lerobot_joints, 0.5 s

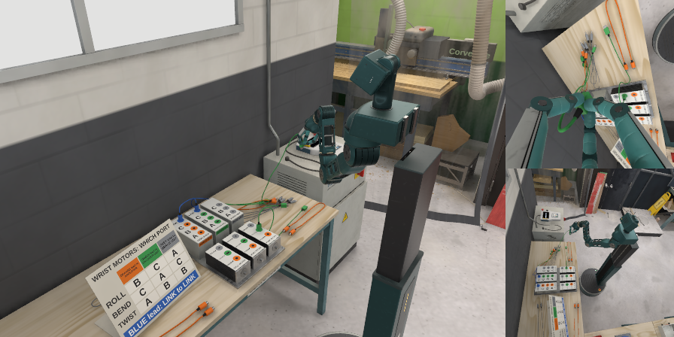R joints 41 42 122 1 -108 -154, 484 -289 455, 42 3 -91, -49 85 -20, 10, tips 0 -18 151, -1 -1 149, -17 10 151. Torso joints 826. Base. Camera -399 1188 1252, 56 -68 -48, -78 -63 -2
{"j1.pos": 40.9, "j2.pos": 41.9, "j3.pos": 121.7, "j4.pos": 1.3, "j5.pos": -108.4, "j6.pos": -153.8, "grip.pos": 7, "thumb_x.pos": 0.0, "thumb_y.pos": -18.4, "thumb_z.pos": 150.5, "index_x.pos": -1.0, "index_y.pos": -0.6, "index_z.pos": 149.0, "middle_x.pos": -17.2, "middle_y.pos": 9.9, "middle_z.pos": 150.6, "t1.pos": 826.0, "forward.pos": 0.0, "left.pos": 0.0, "turn_left.pos": 0.0}

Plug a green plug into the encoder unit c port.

{"j1.pos": 43.0, "j2.pos": 48.8, "j3.pos": 121.8, "j4.pos": 9.5, "j5.pos": -107.7, "j6.pos": -147.9, "grip.pos": 0, "thumb_x.pos": -1.0, "thumb_y.pos": 2.6, "thumb_z.pos": 138.6, "index_x.pos": -8.5, "index_y.pos": -5.5, "index_z.pos": 144.1, "middle_x.pos": 4.8, "middle_y.pos": -12.1, "middle_z.pos": 132.6, "t1.pos": 826.0, "forward.pos": -0.1, "left.pos": 0.0, "turn_left.pos": 0.0}
